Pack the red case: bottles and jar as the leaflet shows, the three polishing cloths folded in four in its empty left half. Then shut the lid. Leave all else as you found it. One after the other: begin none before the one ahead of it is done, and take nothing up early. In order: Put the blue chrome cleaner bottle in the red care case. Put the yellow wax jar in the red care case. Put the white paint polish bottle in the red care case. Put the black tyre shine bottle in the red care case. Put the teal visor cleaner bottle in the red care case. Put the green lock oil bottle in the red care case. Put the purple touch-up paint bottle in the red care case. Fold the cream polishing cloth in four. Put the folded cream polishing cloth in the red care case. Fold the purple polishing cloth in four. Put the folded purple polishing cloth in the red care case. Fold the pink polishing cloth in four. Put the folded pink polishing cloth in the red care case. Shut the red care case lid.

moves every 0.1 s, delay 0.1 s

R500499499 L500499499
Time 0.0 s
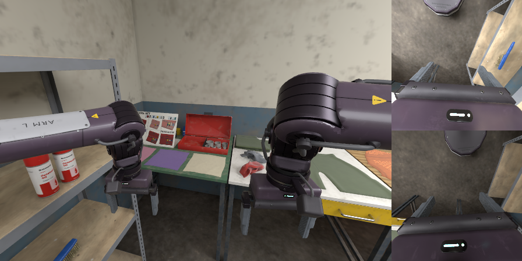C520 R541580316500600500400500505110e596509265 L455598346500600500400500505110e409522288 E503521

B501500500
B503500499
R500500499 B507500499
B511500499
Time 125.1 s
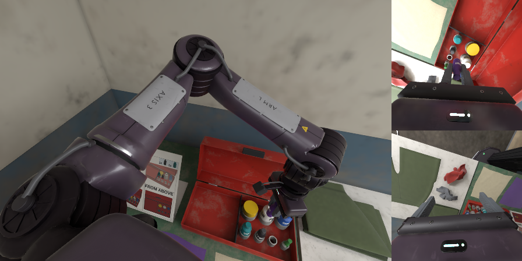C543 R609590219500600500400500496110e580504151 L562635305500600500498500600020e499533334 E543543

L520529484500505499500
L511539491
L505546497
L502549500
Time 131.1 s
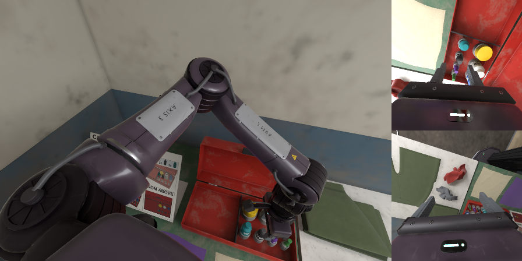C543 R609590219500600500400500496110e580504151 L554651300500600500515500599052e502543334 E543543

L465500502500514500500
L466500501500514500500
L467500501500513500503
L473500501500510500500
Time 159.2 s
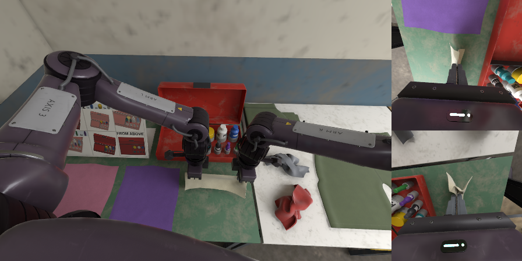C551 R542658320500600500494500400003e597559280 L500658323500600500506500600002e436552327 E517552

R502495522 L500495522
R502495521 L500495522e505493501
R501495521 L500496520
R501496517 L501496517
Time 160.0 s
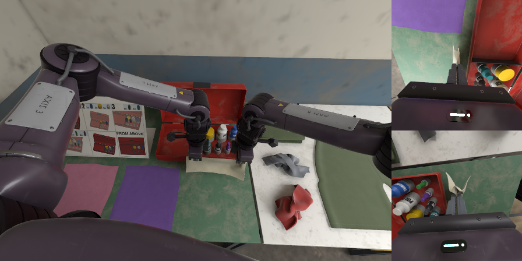C552 R543655335500600500494500400003e590557285 L500655338500600500506500600002e437549326 E517552

hold
R501500499
hold
hold
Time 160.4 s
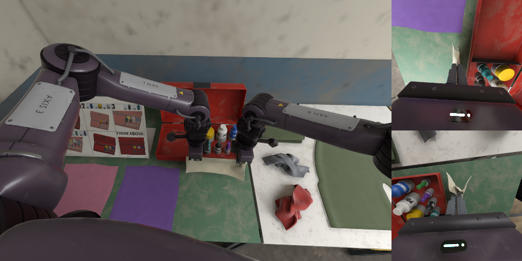C551 R543655335500600500494500400003e590557285 L500655338500600500506500600002e437549327 E517552

hold
hold
hold
R500503497501500500500 L499503497502500500500
R500506495503501500500 L500506496504500500500
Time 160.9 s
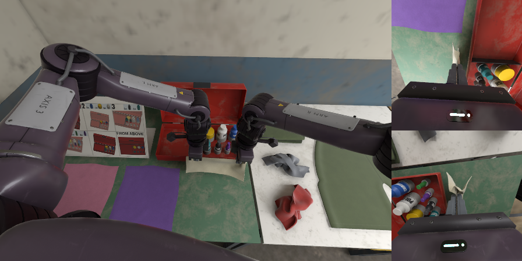C551 R543655335500600500494500400003e590557285 L500655338500600500506500600002e437549327 E517552

R500510493506501499500 L500510493505500500500
R500513491507500499500 L500513491507500500500
R500513490507500500500e509504494 L500513490508500500500
R500512489508500500500 L500512489508500500500
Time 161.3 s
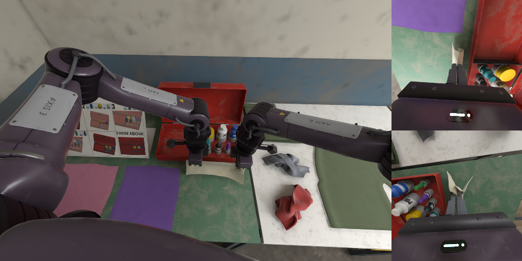C551 R543659333501600506493506400003e593560283 L500659336500600506506494600002e438551327 E517552

R499510488507500500500 L500511488507500500500
R499510486505500500500 L499510486505500500500
R499509486505500500500 L499509485505500499500
R500508485505500500500 L500508486505500499500
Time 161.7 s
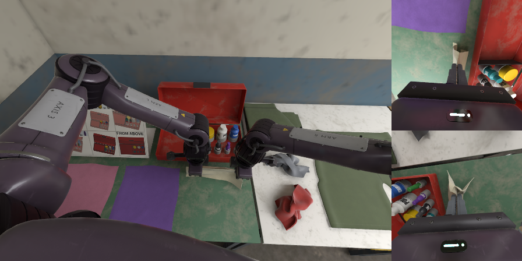C551 R543665328501599517493517402003e597562280 L500665331500598517506483598002e439555327 E517552

R500508485505500499500 L499507485505500500500
R500508485505500499500 L499507485505500500500
R499507484504500500500 L499507484505500500500e511506500
R499506484504500500500 L499507484504500500500
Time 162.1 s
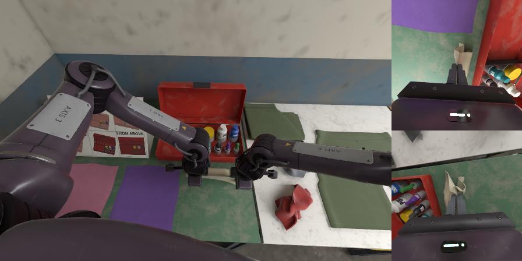C551 R542669322502597525493525403003e600564277 L500669325501597525506475597002e441558327 E517552

R500506484504500500500 L500506484504500500500
R500506483504500500500 L499505483503500500500
R499505483503500500500 L499505483503500500500
R499504483503500500500 L499505483503500500500
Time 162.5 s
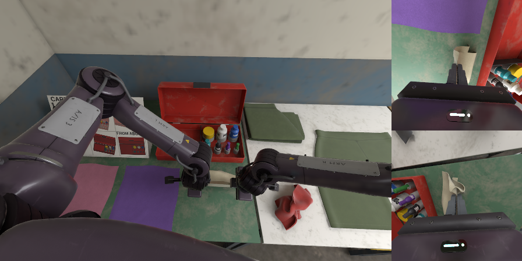C551 R542672315501595530493530405003e603567274 L500672318501595530506470595002e446562327 E517552

R499504483504500500500 L499505483503500500500
R499505483503500500500e503501497 L499505483504500500500
R499506483503500500500e502501498 L499505483504500500500
R499505485503500499500e503505496 L499505484503500500500
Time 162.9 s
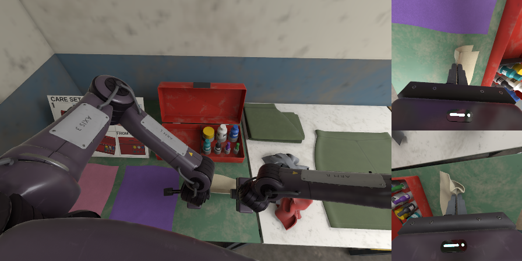C551 R542674308501594534493534406003e605568271 L499674311501594535506465593002e450567326 E517552

R499507484503500499500e503507495 L499507484502500500500
R500508484e502504497 L499508484502500500500
R499508484502500500500e502504497 L499508484503500500500
R499508485502499500500e504508492 L499508485
